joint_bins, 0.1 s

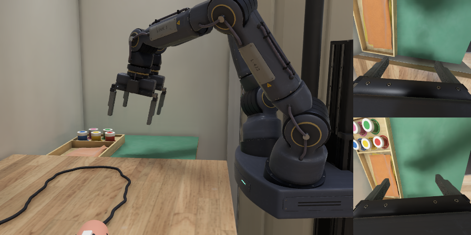R joints -19 19 -5 97 -26 60 124, 486 -174 176, 21 -3 -98, -96 15 -21, 110. L joints -19 38 21 81 -37 68 -50, 516 -1 175, 21 -3 -98, -96 16 -21, 110. Torso joints 479. Base. Camera 434 1077 362, -5 -98 -17, -100 5 0

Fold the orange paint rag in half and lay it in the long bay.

done
